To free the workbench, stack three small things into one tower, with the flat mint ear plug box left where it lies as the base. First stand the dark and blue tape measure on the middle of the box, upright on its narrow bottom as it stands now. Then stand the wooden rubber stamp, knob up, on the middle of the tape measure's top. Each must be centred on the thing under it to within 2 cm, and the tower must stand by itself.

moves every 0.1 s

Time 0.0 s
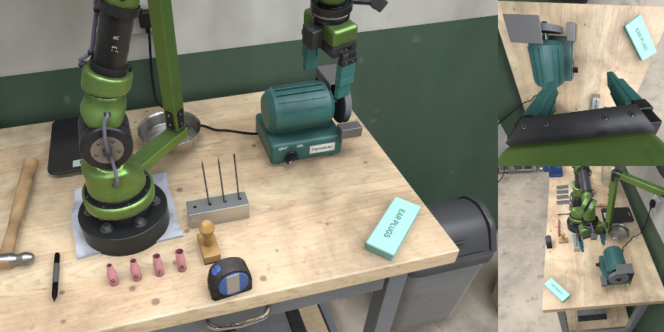C539 R532617458504599512548509413094e456548429

R500500500500500500495
R496503493500500499500
R490508482500501498486
R485513471500502497500
R481516463500502497482
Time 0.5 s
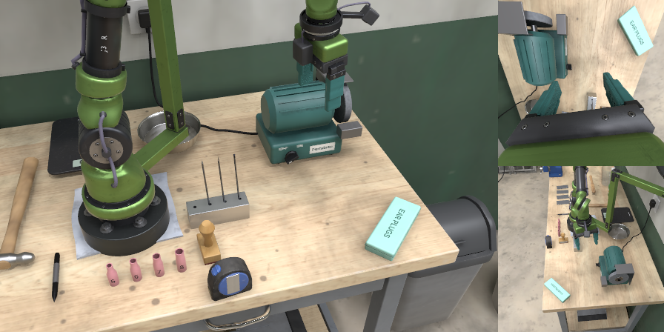C539 R527621449507599512547507412073e450546427

R479518460501502496500
R478518459501502496495
R478519459500502496500
R478520459500502496495
R477521460500502496500
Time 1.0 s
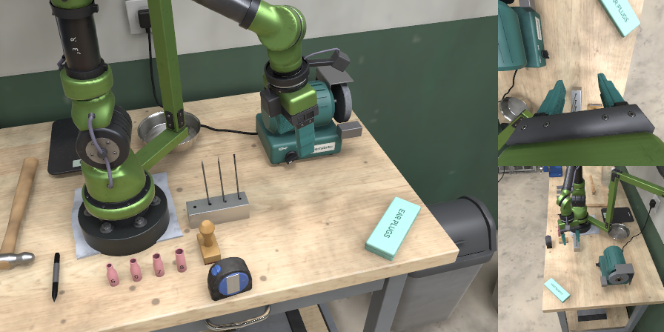C539 R517630429515598513545505411062e436545422

R477521461500502496495
R477522461500502496500
R477522461500502497497
R476521462500502497500
R475521462500502496500
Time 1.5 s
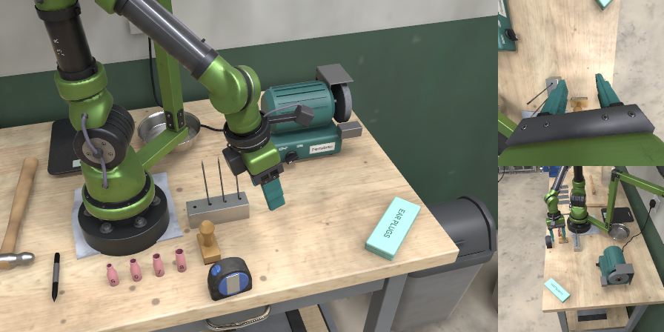C539 R503643405523596513541503409054e429545420

R473520463499502496500
R472519463499502496500
R472517466500502496500
R474516469500502497500
R479513474500502498500
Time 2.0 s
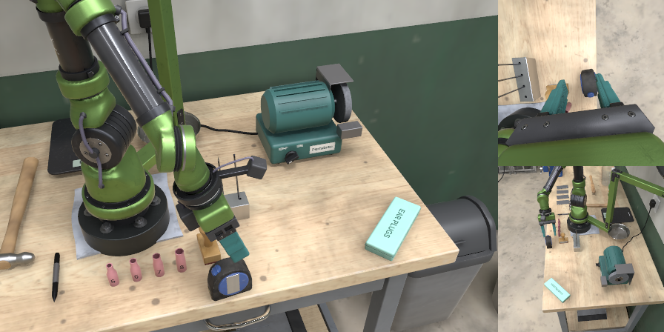C539 R489653387531594512538500407054e430545419

R485510481500501498500
R491506489
R496503495499500500500
hold
hold
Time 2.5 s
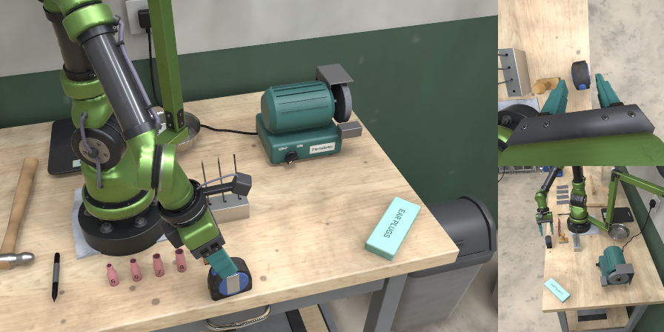C539 R486655383532594512537499407054e433545418

R501502501
R504513502
R506526502
R507532502e555507492
R507532501500501500500e553511491
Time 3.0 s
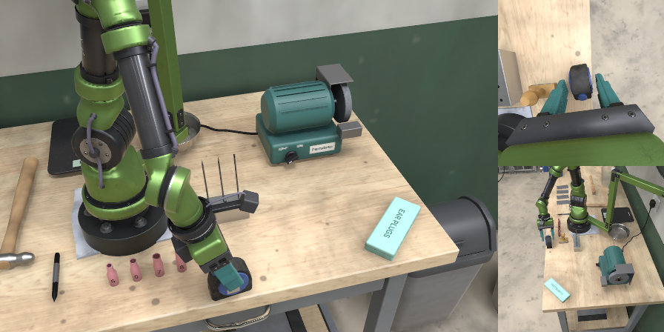C539 R488666384532594512537499407054e448546416

R505526501
R503518501
R502509501
hold
hold
R500500500500500500460
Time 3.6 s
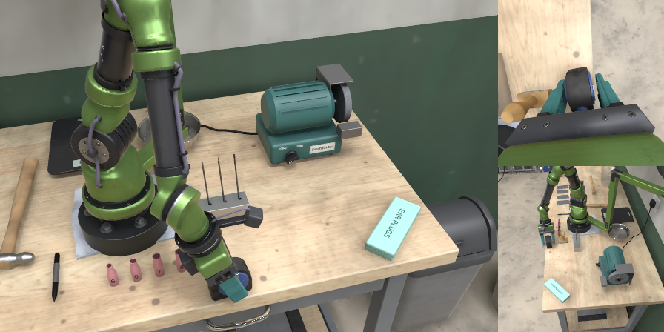C539 R489673384532594512537499407054e461550412

R500500500500500500460
R500500500500500500460
hold
R500500500500500500460
R500500500500500500464
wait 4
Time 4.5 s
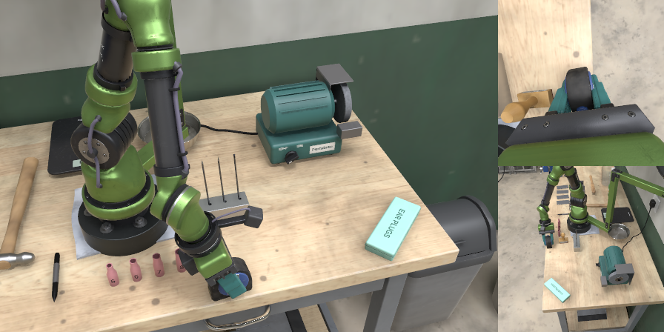C539 R489673384532594512537499407036e461550412

R505488504500499500500
R511477510500496500500
R521480518500493500500
R530488526500490500500
R535493531500488500500
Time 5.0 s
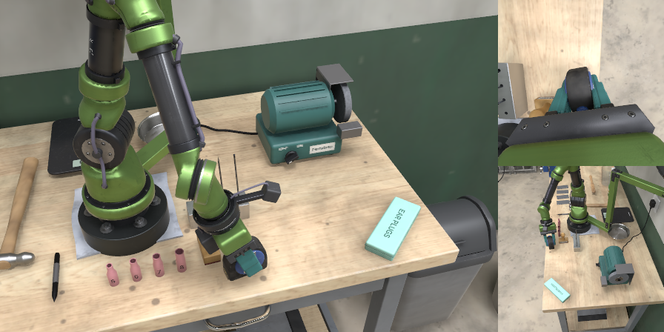C539 R498666392530594514545499411036e453547418

R536496531501487500500
R537496529501488500500
R538495528501488499500
R540493525500487499500
R541492522500487500500
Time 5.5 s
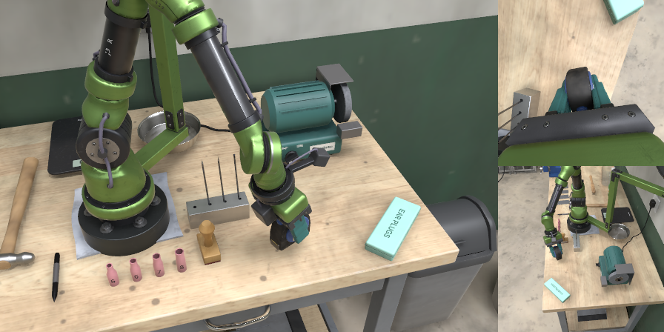C539 R518663407526594522565500424036e462550423

R541492520500488500500
R541492520500488499500
R543494517501487499500
R544496513501487500500e531518508
R545500507500488500500
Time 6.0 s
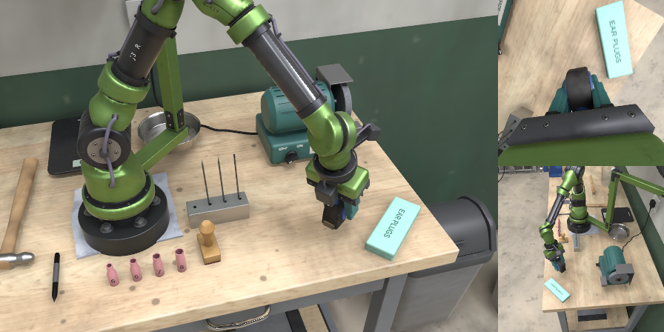C539 R541660417519594528581501442036e476557428

R546503503500489499500
R544505500500489499500
R541505499500490499500
R533504499500492499500
R524502499500494499500
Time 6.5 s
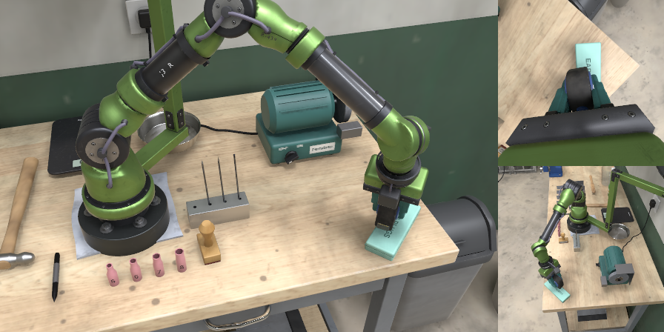C539 R563663419514594531591500459036e492570427

R512501499
R504500499
hold
hold
R500503501
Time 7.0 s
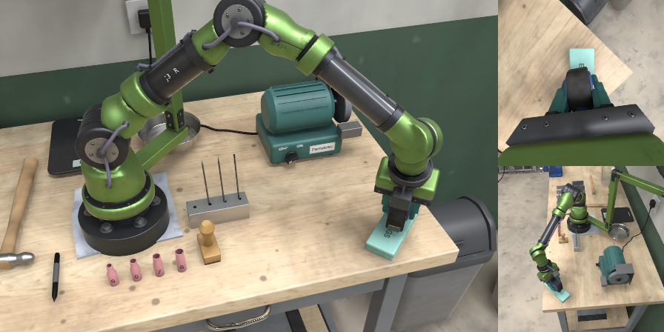C539 R566663419514594531592500461036e494573426

R500507502
R500509502
R500508501500500501518
R500505500
hold
